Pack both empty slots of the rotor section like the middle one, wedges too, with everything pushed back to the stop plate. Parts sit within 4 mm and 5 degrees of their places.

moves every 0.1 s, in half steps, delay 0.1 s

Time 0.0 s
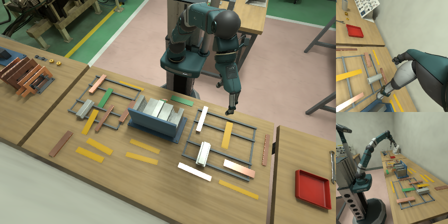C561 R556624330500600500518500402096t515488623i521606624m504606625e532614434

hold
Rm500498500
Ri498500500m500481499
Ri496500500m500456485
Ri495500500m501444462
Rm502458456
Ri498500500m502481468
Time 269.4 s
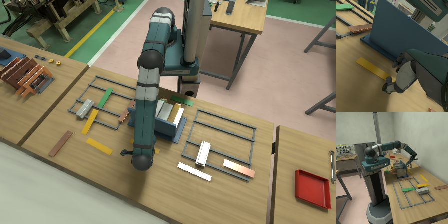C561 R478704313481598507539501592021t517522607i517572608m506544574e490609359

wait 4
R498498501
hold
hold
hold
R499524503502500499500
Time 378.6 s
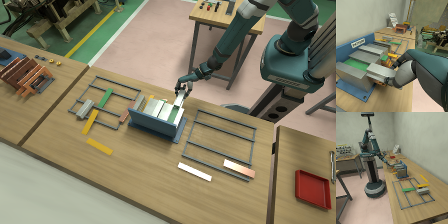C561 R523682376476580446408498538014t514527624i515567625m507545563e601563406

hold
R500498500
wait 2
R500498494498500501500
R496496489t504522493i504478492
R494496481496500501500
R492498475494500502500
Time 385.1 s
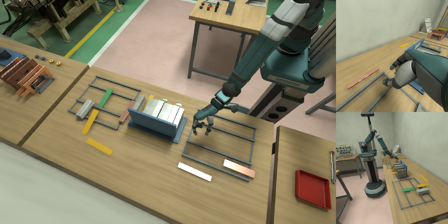C561 R544678317498579439400496499021t515522625i515572625m506543574e611565382

R562508406504476501500
R565508409504478501500
R568506412504478501500
R571506415504478501500
R572506419504478501500
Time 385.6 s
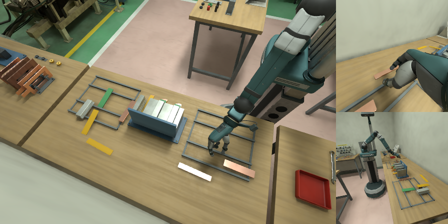C561 R561680294509582443402496479021t515522625i515572625m506543574e617569372

R562504433503482501500
R551504449503486501500
R530502471
R513500487
hold
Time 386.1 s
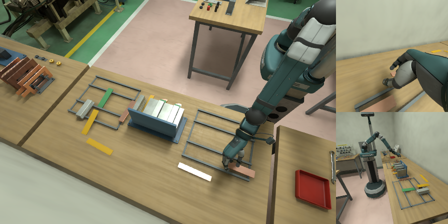C561 R573682281515583447406496467021t515522625i515572625m506543574e622571365

R502500499500500500500
hold
B505500501
B513500502
B524500504
B534500506
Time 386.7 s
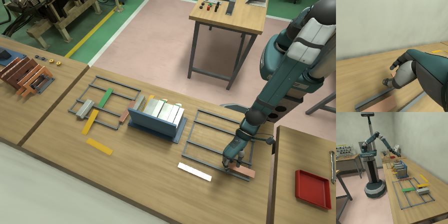C561 R572682281515583447406496466021t515522625i515572625m506543574e621571366

B543500508
B550500510
B557501511
B563501512
B568501512
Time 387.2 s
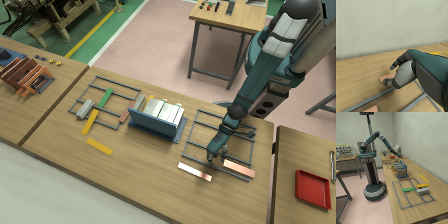C561 R555682287517583448407496464021t515522625i515572625m506543574e601571373

B571501512
B573501513
B573501512
B572501513
B569501513
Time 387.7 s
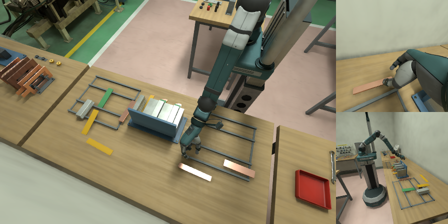C561 R527682296519583448409496459021t515522625i515572625m506543574e570571384

B565501512
B559501510
B553500509
B546500507
B537500507
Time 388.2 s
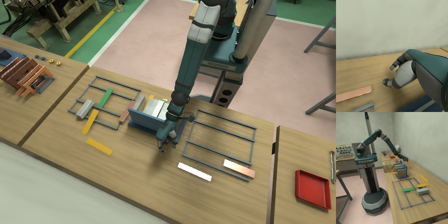C561 R503682303522583449410496456021t515522625i515572625m506543574e542571393

B527500506
B517500503
hold
hold
hold
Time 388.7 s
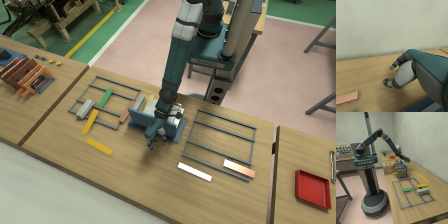C561 R493682306522583449411496454021t515522625i515572625m506543574e531571396

hold
hold
R517506488500496500500
R539514472503490501500
R560524457503486501500
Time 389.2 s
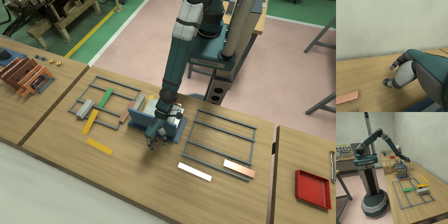C561 R494682305523583450411496454021t515522625i515572625m506543574e531572395

R572528449503482501500
R582530448503482501500
R585532451503480503500
R585538453503482503500
R584540455503482501500
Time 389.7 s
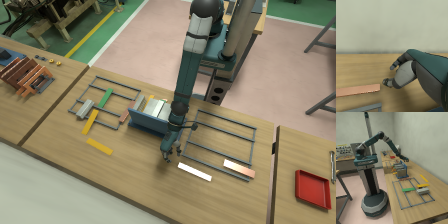C561 R513689293528585456419496441021t515522625i515572625m506543574e538579388

R580540461503484501500
R572536468501486502500
R552526479501490502500
R532514487500494500500
R517506494
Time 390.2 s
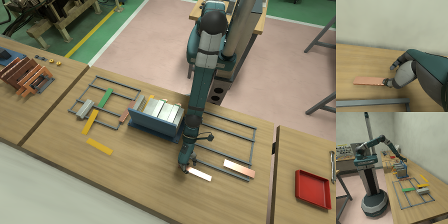C561 R531699284532587462428497430021t515522625i515572625m506543574e545589381

R508502497500498500500
hold
R500500500
hold
hold
R500524500
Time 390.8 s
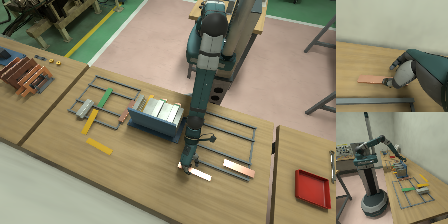C561 R533700283533587463429497429021t515522625i515572625m506543574e546590380

R500546500
R500550500
R498534501
R499518503
R497506499
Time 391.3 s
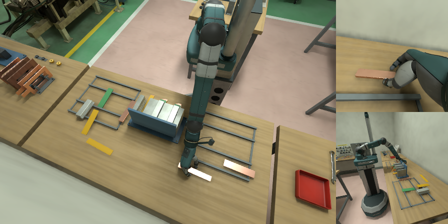C561 R533709283533587463429497429021t516522625i515572625m506543574e546596378

R495504491
R492504484t499500500
R489504480500502500500
R488504483
R491502490t499503499
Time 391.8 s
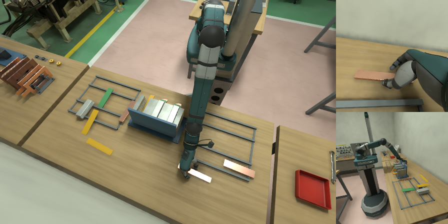C561 R532709280533587463429497430024t516519625i515572625m506543574e546599378

R495496497498500501500t498504499
R498480501t498505499
R499464503
R499462503
R499472503t501499500
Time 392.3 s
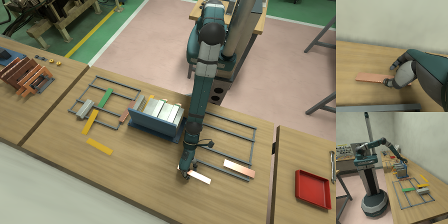C561 R531704279533587462429496430019t514523624i515572625m506543574e546596378

R500486500
R500494500
hold
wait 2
Rt500499501i500502501
Rt500492502i500510502
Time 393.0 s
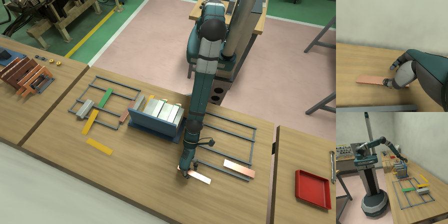C561 R531701279533587462429496430021t515522624i515572625m506543574e546593379

Rt500480502i500520502
Rt501475500i500528498
Rt500474497i500524496
hold
hold
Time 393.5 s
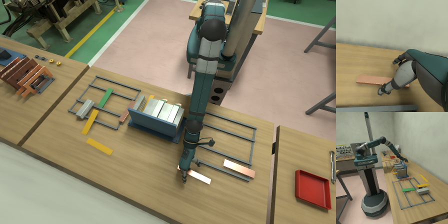C561 R531701279533587462429496430064t515494625i515603624m506543574e546593379

hold
hold
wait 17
R487496504506496506500t500508502i500492502
R473494509512492511500t500516500i500482498
R468492511515490512500t500516499
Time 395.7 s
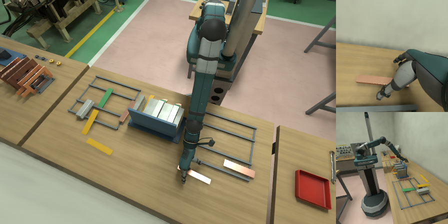C561 R530701280532588464430496429070t515489623i515604624m506543574e545593380

R470492510513490513500t500511496i500487491
R479496507509492508500t500509490i501488485
Rt501511485i501489487
Rt501510487i501490492
R501498502500500500500t501510491i500498497
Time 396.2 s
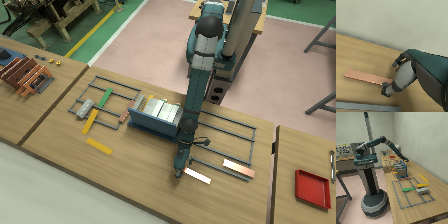C561 R524700282527593474435497424034t515512615i516577610m506543574e543592381

Rt500503496i500497499
R500500500t500504499i500498500
Rt500501500i500497500
R500500500i500499500 B501500504
Rt500502499i500497499m500500499 B502500517
